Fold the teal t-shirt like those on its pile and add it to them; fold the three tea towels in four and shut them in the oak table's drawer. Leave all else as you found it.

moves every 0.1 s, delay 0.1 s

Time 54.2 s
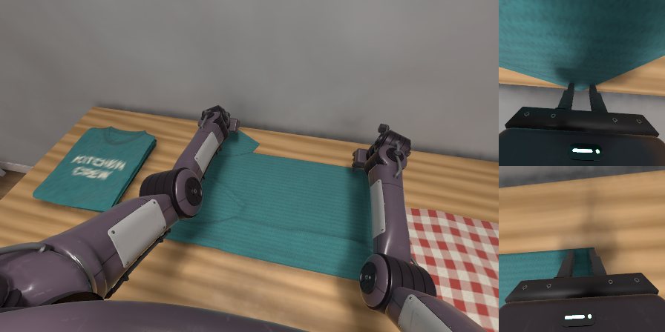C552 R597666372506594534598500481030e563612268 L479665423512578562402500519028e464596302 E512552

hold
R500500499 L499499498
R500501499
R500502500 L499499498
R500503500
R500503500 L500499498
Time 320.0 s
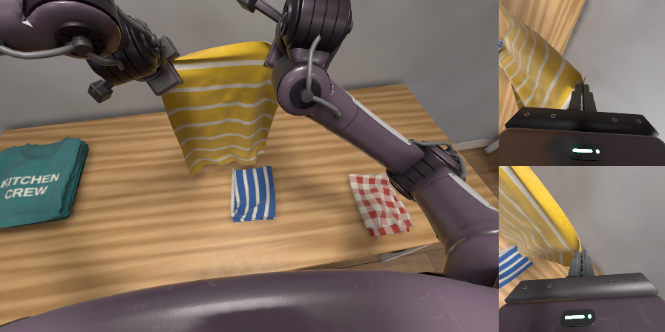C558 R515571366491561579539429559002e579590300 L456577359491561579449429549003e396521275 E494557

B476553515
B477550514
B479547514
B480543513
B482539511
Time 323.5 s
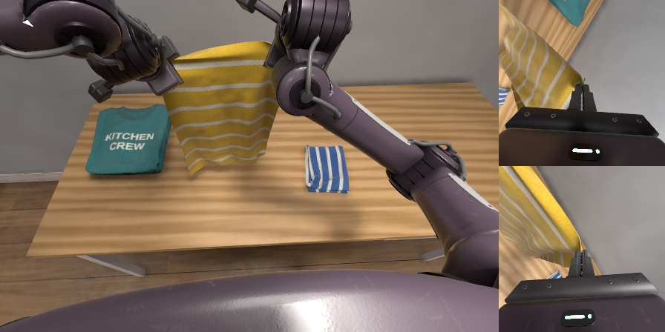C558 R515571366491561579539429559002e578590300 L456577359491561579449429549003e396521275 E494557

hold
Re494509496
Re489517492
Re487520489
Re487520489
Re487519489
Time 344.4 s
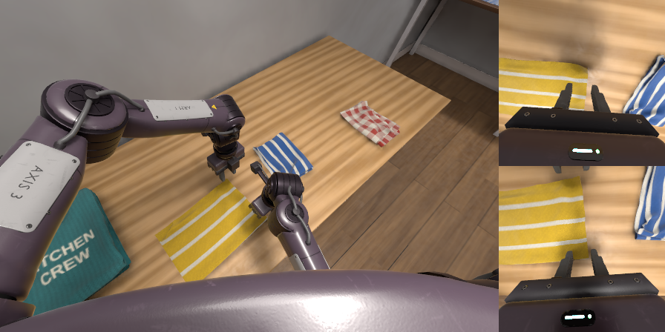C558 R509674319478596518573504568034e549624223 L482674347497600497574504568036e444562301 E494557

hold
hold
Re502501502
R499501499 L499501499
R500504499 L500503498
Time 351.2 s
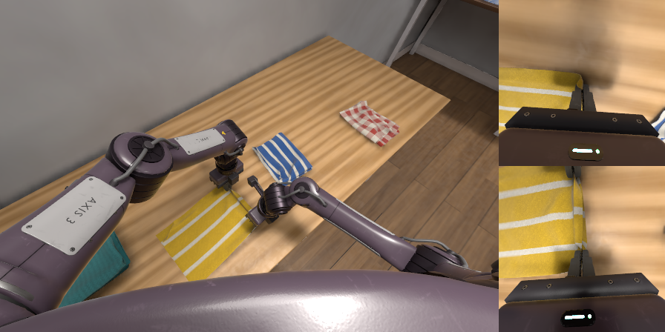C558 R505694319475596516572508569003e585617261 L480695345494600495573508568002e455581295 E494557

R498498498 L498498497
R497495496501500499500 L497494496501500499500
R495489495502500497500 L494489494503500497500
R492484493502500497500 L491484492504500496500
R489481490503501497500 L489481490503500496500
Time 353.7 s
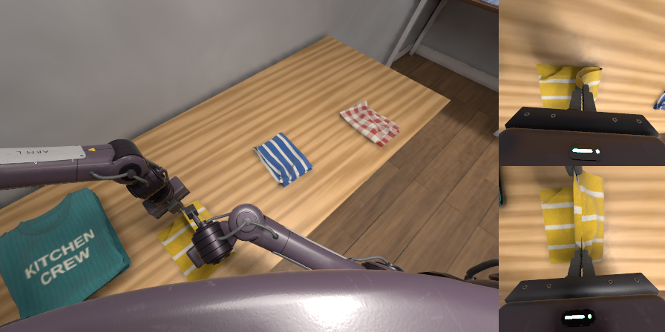C558 R471673286482596520573500568003e563624259 L446674314510599510573485567002e388559275 E494557

R487514486 L486514486e488512483
R488513487 L488513488e491511486
R491512489 L490512490e495508491
R494508492 L493508493e497503495
R497505495 L497505496
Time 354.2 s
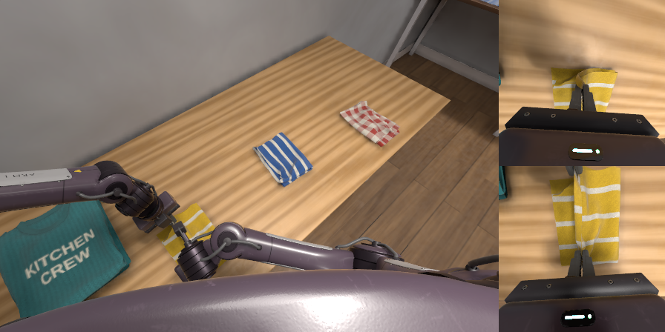C558 R465681280482596520573500568003e561622266 L439682308511599510572485567002e384564269 E494557

L500502498
R501500498
hold
hold
L500499499
hold
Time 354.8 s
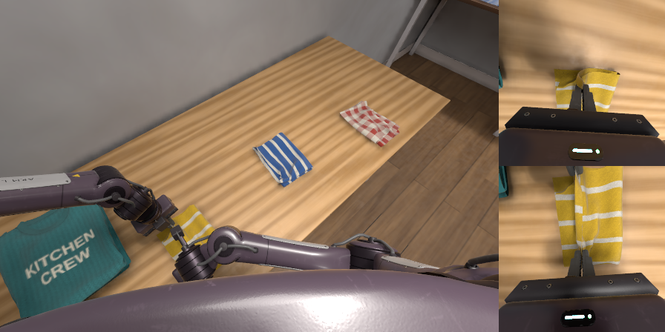C558 R464682279481596520573500568003e560622266 L438683307511599510572485567002e384564268 E494557

R500501498 L500500498
R499502496 L498501496
R497504494 L496504493
R496507492 L494507492
R496509491 L494509492e496508491
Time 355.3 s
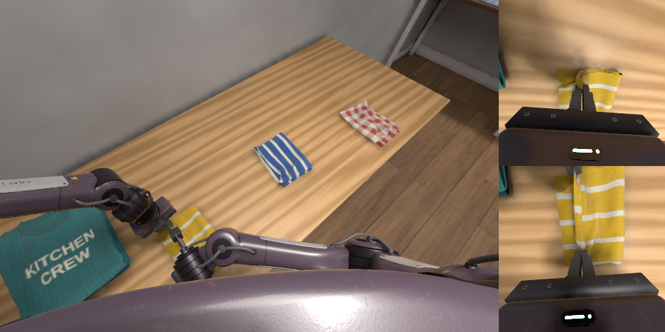C558 R462683277481596520573500568003e559621267 L437684305511599510572485567002e383565267 E494557

R497510492 L495509493e496510490
R497511494 L496511494e499509495
R498512496 L497511496e501505500
R500509497 L499508498
R501505498 L500505498
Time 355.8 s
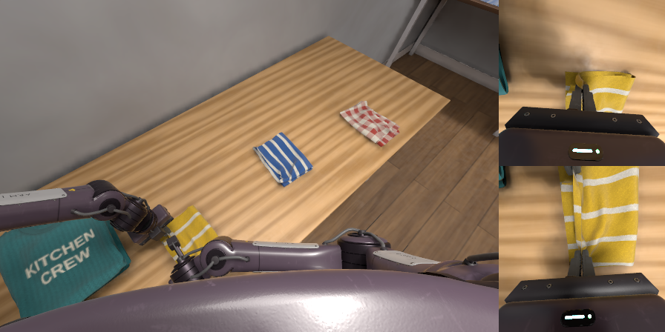C558 R461689274481596520573500568003e557621270 L434690302511599510572485567002e383568264 E494557

R501502498
L500500499
R501500498
hold
R501500499500500500505 L500500500500500500510
R501500499 L500500499500500500506
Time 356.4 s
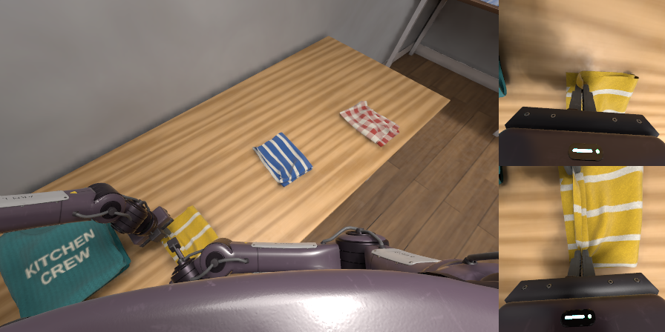C558 R460691274481596520573500568003e556620270 L434691302511599510572485567002e383569264 E494557

R500500498500500500509 L500501499500500500510
R499500497 L499501498
R500501498500500500511 L500500498501500500511
R500501498 L500499498
R500500498500500500506 L500499498500500500517
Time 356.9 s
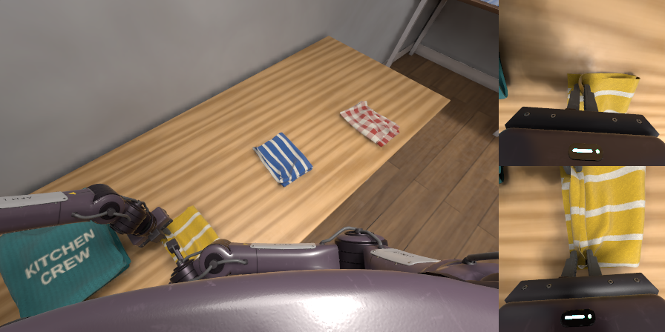C558 R460691273481596520573500568018e556620270 L433692302511599511572484567007e382569263 E494557

R499500498 L500500498
L499500498
R498500497499500501500 L498500496499500501500
R495500494498500503500 L496500494498500502500
R491500490497499505500 L491499490496500505500
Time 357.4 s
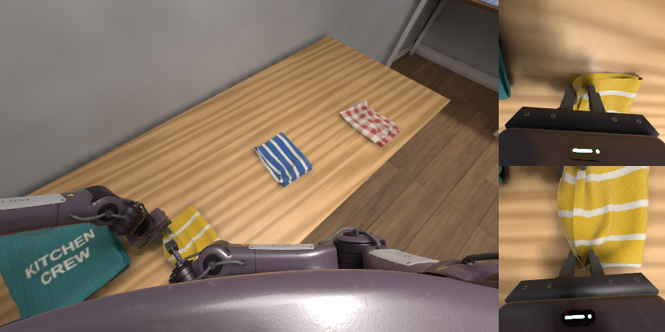C558 R459691273481596519573501568024e555620270 L432692301511599510572485567024e382569263 E494557

R488499487495499506500 L487499487494500507500
R487496487495499506500 L488497487495500506500
R489492489496499505500 L489493488496500505500
R493483492497499503500e498502497 L492484491497500503500
R496475495e498502494 L496476495
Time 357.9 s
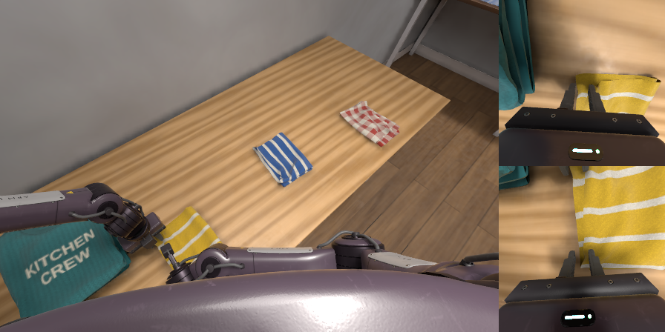C558 R452689266471595511571514569024e554621268 L425690294501600501573499568024e381566262 E494557

R498473498 L499473498
R500475499 L501474499
R501476502 L502475500
R500476504 L503475501
R501479506 L504477502
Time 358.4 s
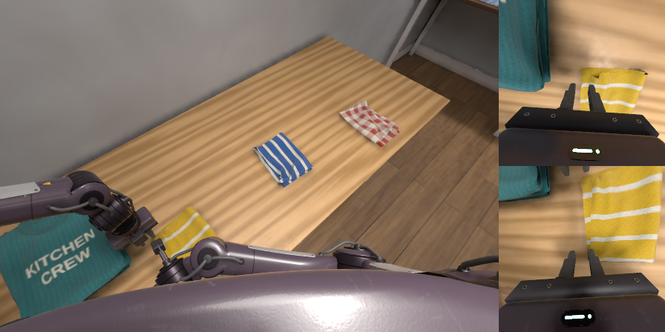C558 R451675267471595510571515569024e553624260 L425676294501600500573499568024e377560258 E494557

R502482506 L504480502
R502487504 L504486501
R502492502 L503491501
R502496501 L503496500
hold
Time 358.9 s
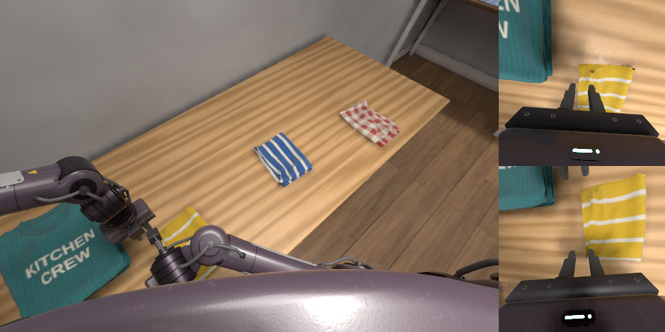C558 R451668269471595510571515569024e551625255 L426668295501600500573499568024e377558257 E494557

hold
hold
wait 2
L502500500
hold
hold
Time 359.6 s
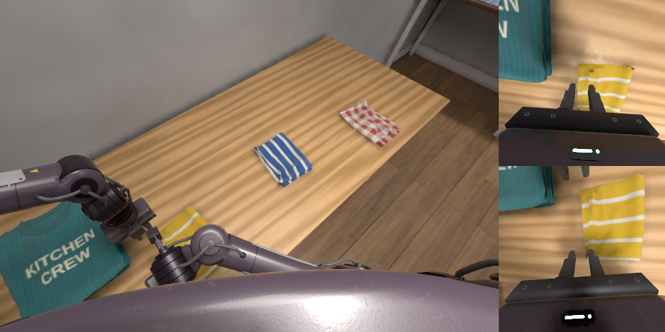C558 R452668269471595510571515569024e551625255 L427668295501600500573499568024e377558257 E494557

L502499499
hold
R502499499
R504498501502499500500 L501497500e501496503
R507496504503498500500 L501495501500499501503
R513493510505496499500 L501491505501498501500
R518490514508493497503 L501487506501498501504
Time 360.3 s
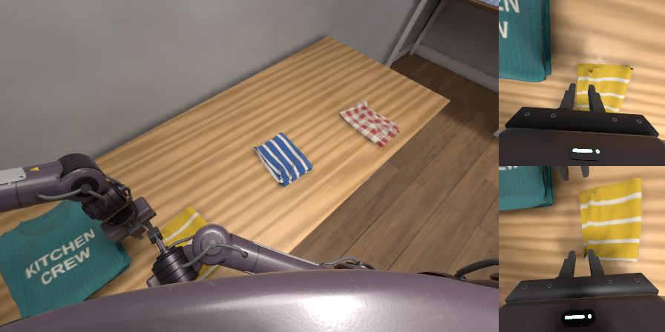C558 R453667270471595512570513570024e553625256 L427667296500600500573500569024e378557258 E494557

R522488517510491497500 L502484508501497501500
R524487518511490497505 L502483509501497501500
R525487519511490496500 L502483509501497501500
R525487519512490496500 L502483510501497501504
R524489518512490496500 L501485509500497502500
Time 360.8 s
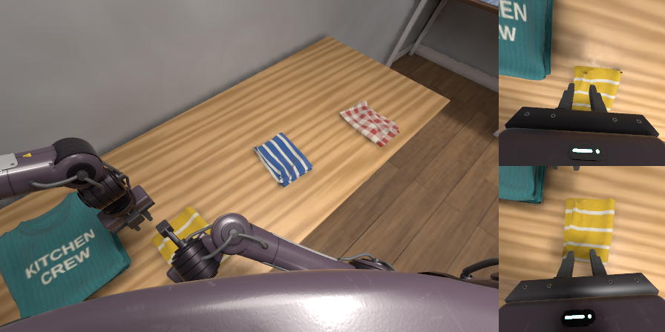C558 R466660281473593526556493583029e562624259 L427658301498600502569499573032e378554259 E494557

R523490519511490496504 L501485509500497502500
R523493518511490496500 L502485510501497501500
R523494517512490496500 L502486509501496501503
R522496517512489496500 L501488509501496501500
R522498516511489497504e524457560 L501488510501497501500
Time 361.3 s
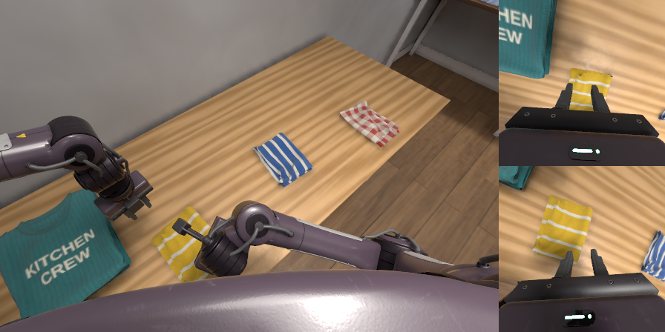C558 R478655292473587541537470588033e575615277 L427651307496600503564500577035e379552262 E494557

R523499515511490497500e521444562 L501488510501497502500
R523500514511490496500e518437553 L502489510501497502500
R523501513511490496500e512433545 L502489508501497501500
R523500511511490497504e502429540 L502489508501497501504
R524500509510490497500e488427535 L501490508501497501500
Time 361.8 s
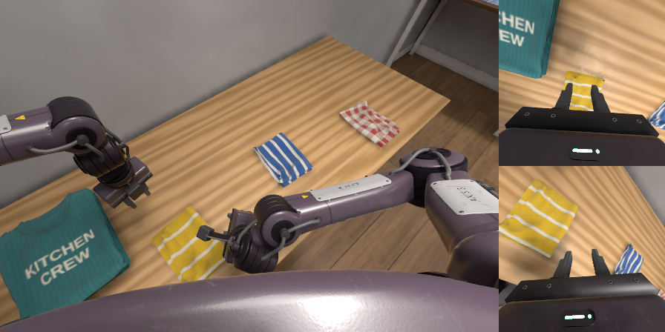C558 R489655300469578554517449584042e582580305 L427645312493600504559500581035e380549264 E494557

R524500509510490496500e474430528 L501490508501497501500
R518500508507494497500e484457514 L501493505
R509500504e506491500 L501497501500499501500
Re518511493
R502500499500500500500e519514492 L502499499
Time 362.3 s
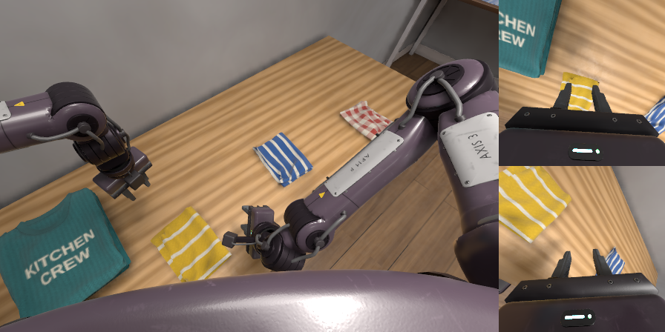C558 R498655304465573559505439579041e579562311 L428641315492600505556501583039e382548266 E494557

Re517513492
R501500499e516514491
Re516516490
Re514516490
Re514516489
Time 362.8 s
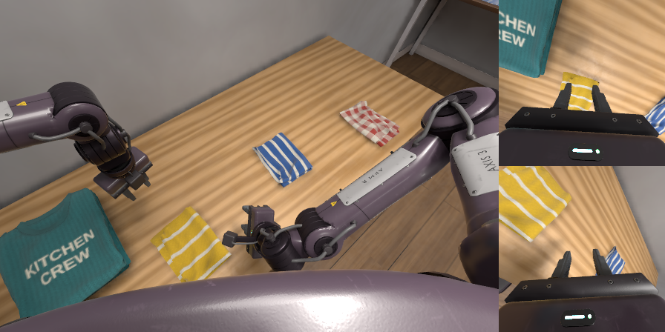C558 R498655304466573559505439579041e586571306 L427641316491600505556501583039e382548267 E494557

R501499499e514517487
Re513519486
Re513519485
Re513520483
Re512520482
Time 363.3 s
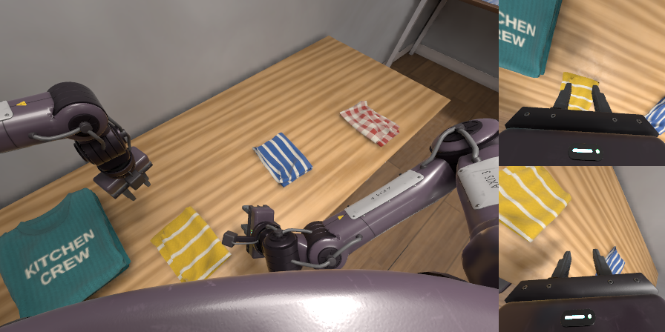C558 R498655304466573559505439579041e592579301 L427641316491600505556501583039e382548267 E494557

Re511520481
Re511521479
Re510521478
Re509520477
Re508519475
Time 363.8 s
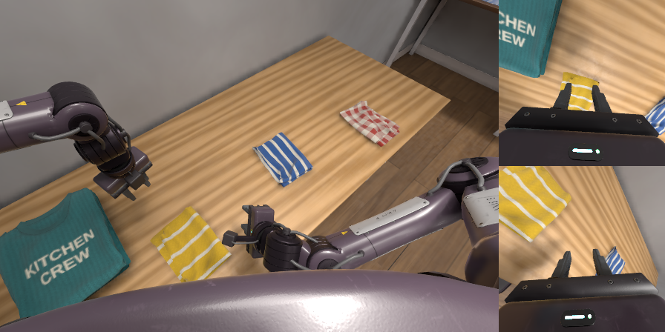C558 R498655304465573559505439579041e599592288 L427641316491600505556501583039e382548267 E494557

Re507519474
Re506518474
R505500500503498500500e509510478 L501498501e502496503
R515499504508494498500e516495488 L501494505501498500500e504492506
R524500507511491497503 L502491509501497501500e506491508
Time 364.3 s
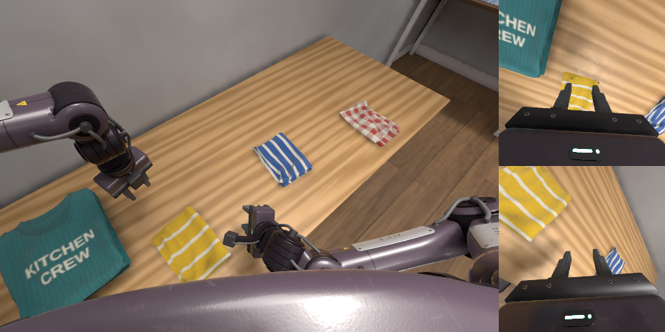C558 R499656305464571560502436577041e604598276 L428641317491600505556501583039e382546268 E494557

R527500508511490497500 L502490510501497501500e508490509
R527501506511489497505 L502491510501496501503e508490509
R526501505512489497500 L502491509501496501500e508491509
R526500505512490496500 L501492508501497502504e508491509
R526501504512490496500 L500493508501497501500e509492509
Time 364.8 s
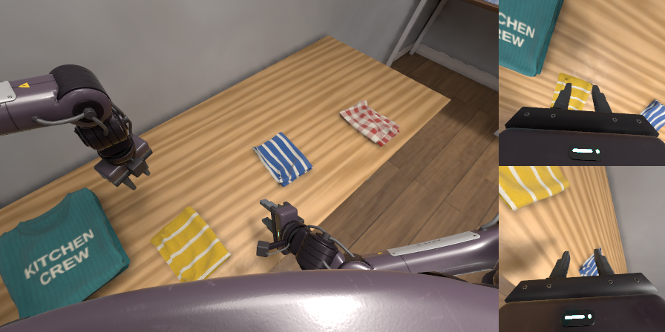C558 R514656309456560567484421560046e616585271 L428636322489599506550500587039e385541272 E494557

R524501503511490497503 L500494509501497501500
R522501502510491497500 L500495508501497501500
R518501501508493498500 L501496506
R511500500505496499500 L500497504500499501500
R506500500503498499500
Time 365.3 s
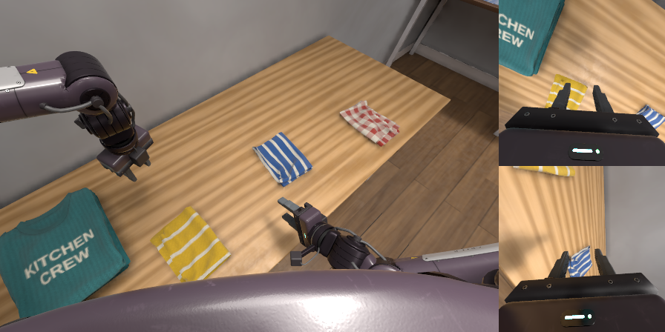C558 R525656311448550569471413541049e622577266 L428633327487599507546500589043e388539275 E494557

R502500499501499499500
hold
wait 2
L500499499
hold
R499500500 L499499499
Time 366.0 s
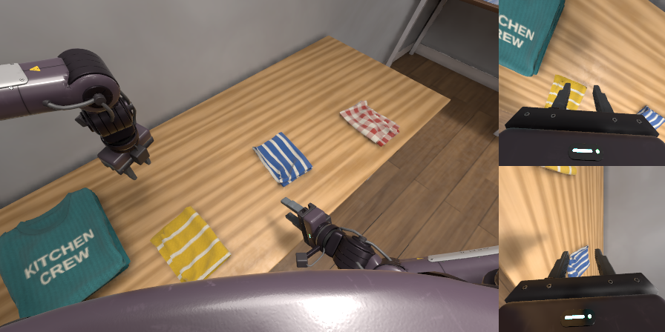C558 R526656311447549569470413539049e623577265 L428633327486599506545501589043e388539275 E494557

R498500500
hold
hold
hold
B501499499
B504495498
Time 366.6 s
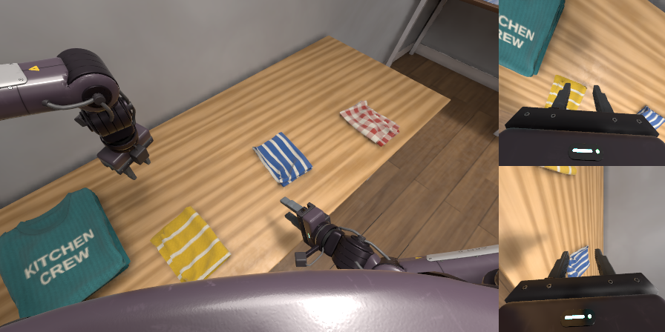C558 R526656312447549569470413539049e623577266 L427633327486599506545501589043e388539275 E494557

B509489495
R502500500 B513483492
B518477489
B522471486
B526466484
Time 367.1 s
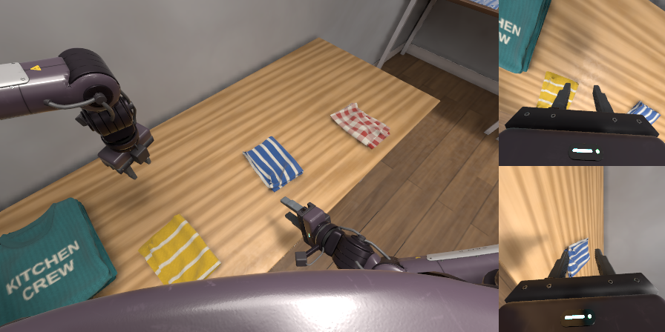C558 R526656312447549569470413539049e624577266 L428633328486599506545500589043e389539276 E494557

B530462482
L500499499501499500500 B533458480
L500499499 B535454478
L502499499500500500500 B537451477
B539448475
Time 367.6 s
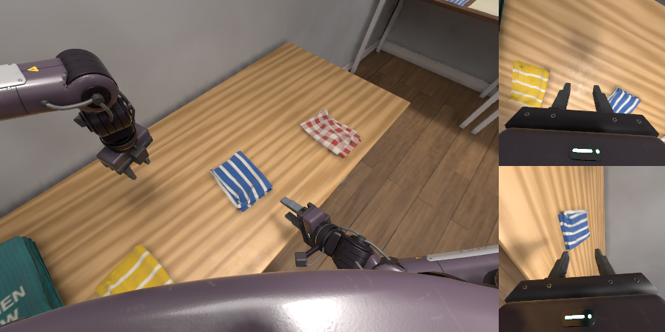C558 R526656312447549569470413539049e621577264 L428633328487599507545500590043e386539271 E494557

B541446474
B542445474
B542445474
L500499498 B542445474
B541446474
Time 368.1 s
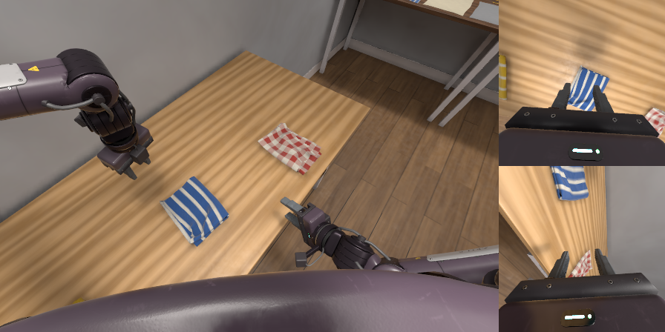C558 R526656311447549569470413539049e623577265 L427633327486599507545500589043e388539274 E494557

B540448475
B538450476
B536452477
B534456479
B531460481
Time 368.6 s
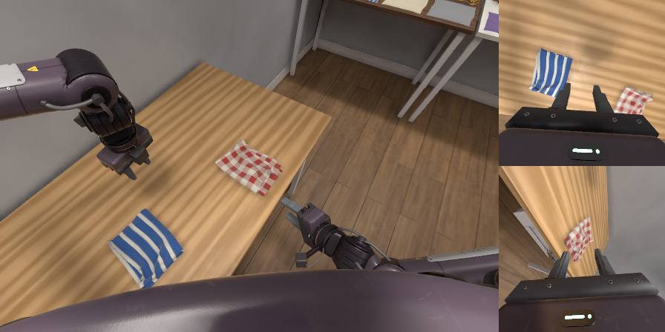C558 R526656311447549569470413539049e622577265 L427633327486599507545500589043e387539274 E494557

B527465483
B523470486
B520475488
B516481491
B511487493
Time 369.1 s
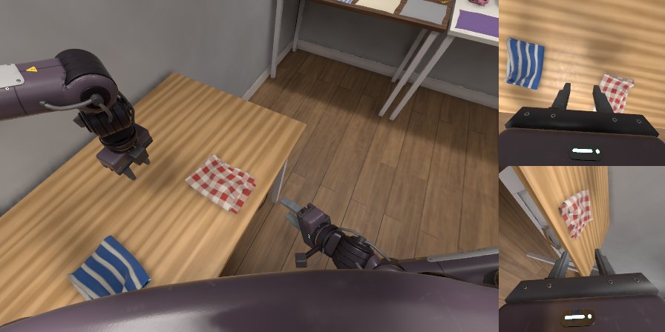C558 R526656311447549569470413539049e621577264 L427633327486599507545500589043e386539272 E494557

B506492496
hold
hold
hold
hold
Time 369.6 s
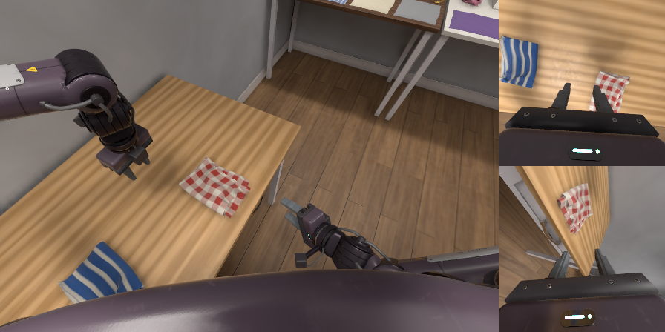C558 R526656311447549569470413539049e623577266 L427633327486599507545500589043e388539275 E494557

hold
hold
hold
hold
hold
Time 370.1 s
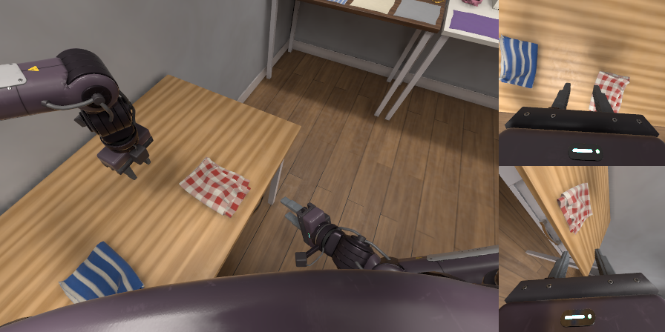C558 R526656312447549569470413539049e622577265 L427633327486599507545500589043e388539274 E494557

hold
R500501499 L500501499
R500505500e500506501 L500505499e501506502
R500512499e500513501 L500512499e501513501
R500519499e500519501 L500519499e501520501
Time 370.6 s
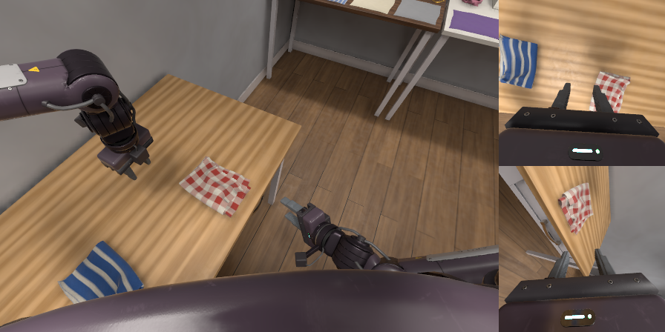C558 R526657312447549569470413539049e623577266 L427633327486599507545500589043e388539275 E494557

R500523499e499523501 L500524499e501523502
R499526499e498525501 L500526499e501524502
R499523499e498522501 L500522499e501522502
R500518499e500518501 L500517499e501519501
R500517499e500518501 L500518499e501519501
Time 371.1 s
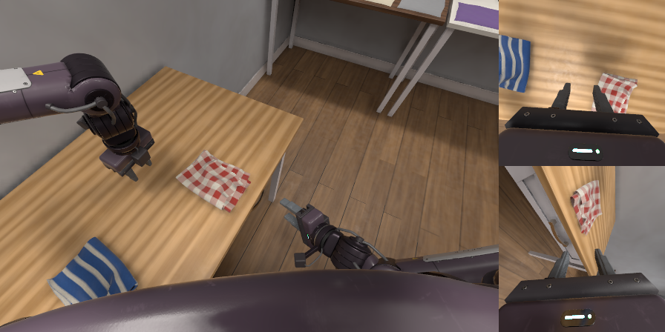C558 R526658312447549569470413539049e622578266 L428635327486599507545500589043e388540275 E494557

R500518499e500519501 L500519498e501519501
R500518499e500519500 L500518499e501519501
R500518499e500519500 L500518499e501520501
R500518499e500519501 L499518499e501520501
R500515499e501517500 L499515499e501518500
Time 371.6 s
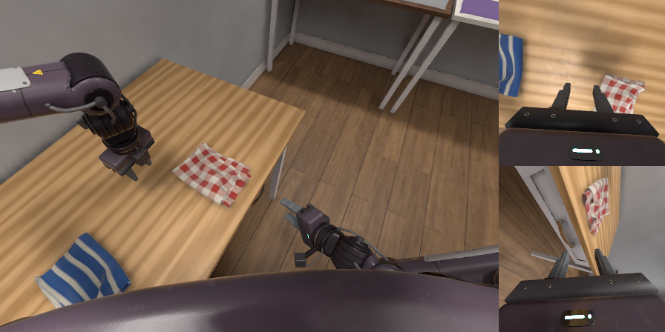C558 R526658312447549569470413539049e622578266 L427635327486599507545500589043e388540275 E494557

R500508499e502511499 L500508499e501512500
hold
hold
hold
hold
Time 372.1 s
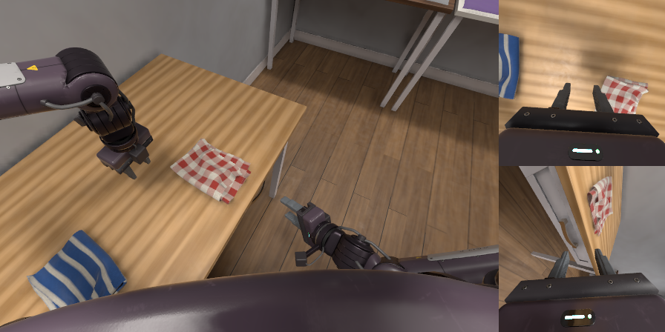C558 R526656312447549569470413539049e623577266 L427633328486599507545500589043e388539275 E494557

R500500499
R500502500
R500507501502500501500
R499515505504500503500
R498525510505500504500
R497532514507500505500
